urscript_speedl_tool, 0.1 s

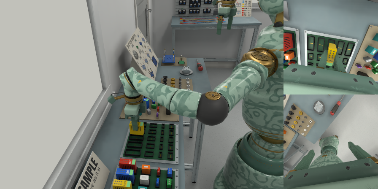R 440 317 1145, 0 100 0, 71 0 71, 110. L -53 545 637, 0 100 0, 21 0 98, 21. Base. Camera 621, -3 53 85, 100 6 0

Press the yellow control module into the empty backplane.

speedl(in_tool([0.000, 0.000, 0.000, 0.00, 0.00, 0.00]), a=5) # right
rq_move(0) # right
speedl(in_tool([-0.001, -0.001, 0.012, 0.00, 0.01, -0.05]), a=5) # left
rq_move(254) # left
set_base([0.000, 0.000, 0.00])
